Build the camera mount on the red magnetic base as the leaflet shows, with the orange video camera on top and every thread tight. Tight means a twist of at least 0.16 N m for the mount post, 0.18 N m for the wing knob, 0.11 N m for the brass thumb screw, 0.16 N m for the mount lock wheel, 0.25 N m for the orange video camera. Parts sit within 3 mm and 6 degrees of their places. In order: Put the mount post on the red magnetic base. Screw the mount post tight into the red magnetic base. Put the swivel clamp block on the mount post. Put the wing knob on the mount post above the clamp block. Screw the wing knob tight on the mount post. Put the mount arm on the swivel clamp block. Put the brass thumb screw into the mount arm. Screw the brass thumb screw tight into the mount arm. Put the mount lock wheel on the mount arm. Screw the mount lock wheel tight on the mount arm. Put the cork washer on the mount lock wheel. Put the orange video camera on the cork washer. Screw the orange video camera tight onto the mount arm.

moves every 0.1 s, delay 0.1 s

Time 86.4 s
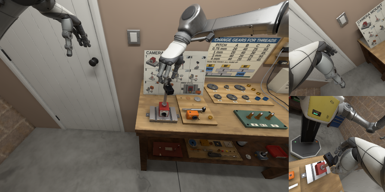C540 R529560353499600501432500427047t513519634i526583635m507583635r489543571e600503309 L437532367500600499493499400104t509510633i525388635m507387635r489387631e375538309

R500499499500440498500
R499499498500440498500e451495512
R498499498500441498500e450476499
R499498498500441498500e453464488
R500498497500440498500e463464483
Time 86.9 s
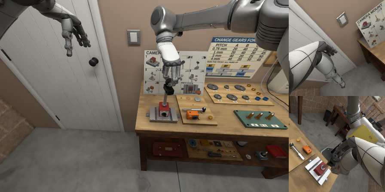C540 R529561353499600500533501406048t513519634i526583635m507583635r489543571e576500316 L437532367500600499493499400104t509510633i525388635m507387635r489387631e375538309

R501498498500441499500
R502498498501441499500e495478485
R502499499501440499500
R501498498501440499500
R500498498501440499500e525486483
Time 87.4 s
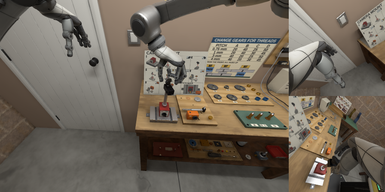C540 R530561353500600500599500486048t513519634i526583635m507583635r489543571e570486308 L437532367500600499493499400104t509510633i525388635m507387635r489387631e376538309

R500498498501441500500
R500498498500441500500
R501498498500440500500
R502499498501440500500
R502499498501440501500t500501500i500499500
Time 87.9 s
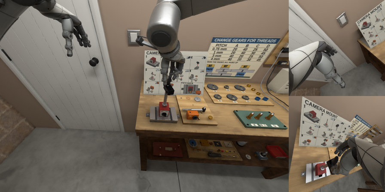C540 R530561353501600499557500582048t513519634i526583635m507583635r489543571e590482299 L437532367501600499493499400104t509510633i525388635m507387635r489387631e376538309

R501499498500441501500t501504500i500496500m500496500
R501499498500442501500t501508500i500492500m500493500e553537490
R502499499500448501500t502510500i500490500m500490500
R502498500501459502500t502511500i500489500m500489500
R501498500501475502500t502510500i500490500m500489500
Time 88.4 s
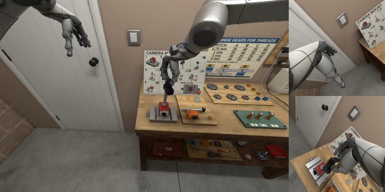C540 R529561353502600500457501590033t515526634i526575635m507576635r489543571e617498293 L437532367500600499493499400104t509510633i525388635m507387635r489387631e375538309

R500499499500490502500t501508500i500495500m500493500
Rt500502500i500495500m500496500
R500499498t500501499i500498499m500499499
R501499498500501501500t501513496i499493498m499493497r500500498
R500500498500512500500t502524491i498489496m499488495r500500497
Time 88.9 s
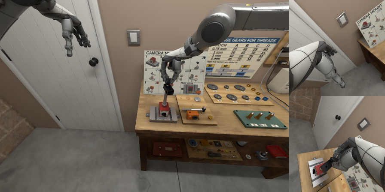C540 R529560353500600501438500579015t516535634i526566636m507567635r489543571e622504293 L437532367500600499493499400104t509510633i525388635m507387635r489387631e375538309

R500500498500526500500t503528488i497486494m499486493r500500497e483476499
R499500498500541500500t503527489i497486495r500500497
R499500498500552499500t502527489i497485495m499486494r500500497
R499499499500558499500t502527489r500500497e445465513
R499500500500560499500t502527489r500500497
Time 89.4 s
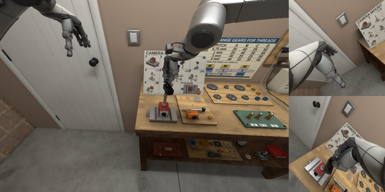C540 R529561353499600500489500599011t517538633i525565635m506565634r489543567e611492294 L437532367500600499493499400104t509510633i525388635m507387635r489387631e375538309

R499500499500560499500t502526489r500501497e436479518
R500500499500560498500t502525490i499487495m501489495r500501497
R500500500500559498500t501523491i499488496m501490496
R500500500500559498500t501522492r500501498e450505520
R501500500500560499500t501520492i498490496m499491496e455508518
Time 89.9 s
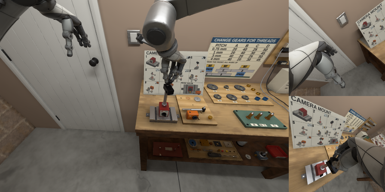C540 R530560353499600500583501555011t516537634i526564635m507565635r489544562e582482302 L437532367500600499493499400104t509510633i525388635m507387635r489387631e376538309

R501501501500560499500t500519493i498491497r500501499e460508513
R501501501500559499500t500518493i498492497m499492496r499502499
R501500501500559500500t500520493e484519517
R502501501500559500500t500521492i499491496m500491496
R503501500500560500500t501522492i498489496m500490496
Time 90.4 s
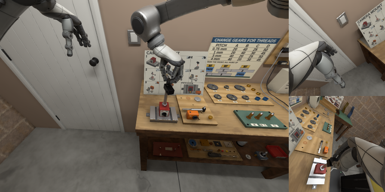C540 R530560352500600500587500451011t516537634i525564635m506565635r489547560e566487310 L437532367500600499493499400104t509510633i525388635m507387635r489387631e376538309

R503500500500560500500t501523491m500489495
R503501500500559501500t501524491i498488496
R504501500500559501500t500523491
R504501499500560501500t500523491
R504501499500560501500t500523491i498489496e549505488
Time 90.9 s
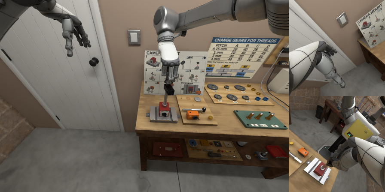C540 R529560352501600500497500400011t516537633i526564635m507565635r488547560e577494313 L437532367500600499493499400104t509510633i525388635m507387635r489387631e376538309

R504501499500560501500t500522491e553502482
R504501498500560501500t500522492m499490496e550496475
R503501498501560501500t500521492e548494470
R503501498501560501500t500521492
R503501498501560502500t500521492e534489465
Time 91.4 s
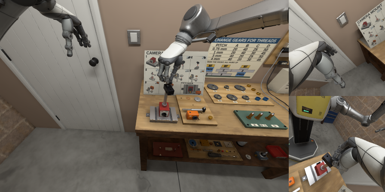C540 R529560353502600500409502458011t516537633i526564635m506565635r488547560e602492301 L437532367500600499493499400104t509510633i525388635m507387635r489387631e375538309

R503501498501559501500t499521492e526489468
R502500498501558501500t499518494i498491497m500491497
R501501497501551502500t500507498i499496499m500496499e483461470
R500501497501541501500t500499500i501500500m499500500
R501501498501525500500i500501500m500501500
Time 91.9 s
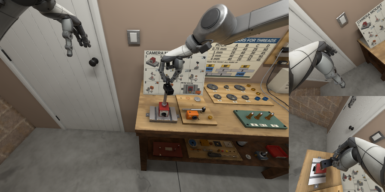C540 R529560354500600500418500557011t516537634i525564635m507565635r488547560e607479283 L437532367500600499493499400104t509510633i525388635m507387635r489387631e375538309

hold
Rt500500499i500501500m500501500
R502501498500498500500t500498500i500503500m500502500
R501501498500488500500t499494500i500507500m500506500r500499502
R501500499500475500500t498490501i500512500m500510500r500499505
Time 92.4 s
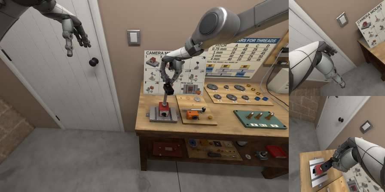C540 R529561353500600500432500573016t516535633i526567635m506568635r488547560e601471278 L437532367500600499493499400104t509510633i525388635m507387635r489387631e375538309

R502499500500460500500t498489501i500512500m500512500r500499506
R503499500500448500500t498489500i500510500m500510500r501499506
R502500500499442500500t499493500m500505500r501499505
R500500499499441501500r500498504
R499499499499441501500r500498503
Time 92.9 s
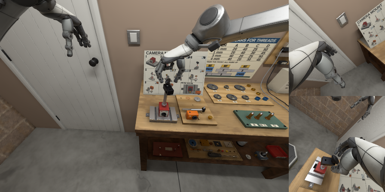C540 R529561353501600501400501506046t514520634i526582635m506582635r489545568e612493294 L437532367500600499493499400104t509510633i525388635m507387635r489387631e375538309

R499499499499441500500e460522541
R499499499499440499500r500500501
R499499499499440499500
R499500499499440499500e447510528
R499500499500441499500
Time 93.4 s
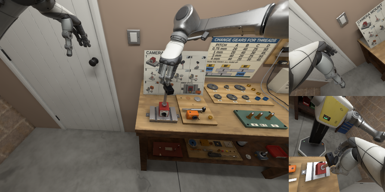C540 R529560353499600501449500414048t513519634i526583635m506583635r489543571e595505313 L437532367500600499493499400104t509510633i525388635m507387635r489387631e375538309

R499499498500441498500e452495511
R499499498500440498500e449475498
R499498498501440498500e453464489
R500497498501441498500e464465483
R501498498501441498500e475468481
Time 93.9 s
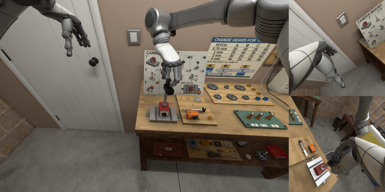C540 R529561352499600500553501415048t513519634i526583635m506583635r489544571e572496315 L437532367500600499493499400104t509510633i525388635m507387635r489387631e375538309

R502499499500441499500e487469479
R502498499500441499500
R502498499501440499500
R501498498501440499500e526485482
R500498498501441500500
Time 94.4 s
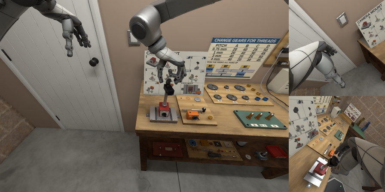C540 R530561353500600500600500508048t513519634i526583635m506583635r489544571e571482305 L437532367500600499493499400104t509510633i525388635m507387635r489387631e376538309

R500498498501440500500
R501499498501440500500
R501499498500441500500
R501499498500441501500t500501500i500499500m500499500
R501499498500441501500t501505500i500496500m500495500
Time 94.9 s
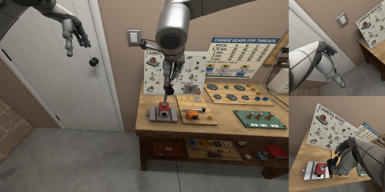C540 R530561353501600499538500592048t513519634i526583635m506583635r489544571e595482296 L437532367500600499493499400104t509510633i525388635m507387635r489387631e375538309

R502499498500443501500t501508500i500492500m500492500e554536490
R502499499501449502500t502510500i500490500m500490500
R502498500501459502500t502511500i500489500m500490500
R501498500501474502500t502510500i500489500m500489500
R500499500500489502500t501508500i500495500m500495500
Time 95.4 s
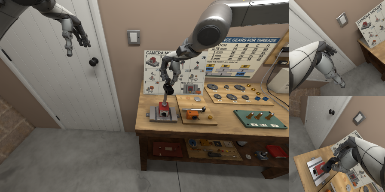C540 R529561353502600500447501585026t515530634i526572635m506571636r489544571e619499292 L437532367500600499493499400104t509510633i525388635m507387635r489387631e375538309

Rt500503500i500495500m500500499
Rt500501499i500498499m500497498
Rt501513496i499493498m500491497r500500498
Rt502524491i498488496m500485495r500500497
R501499498500504500500t503527489i497487495m499484494r500500497
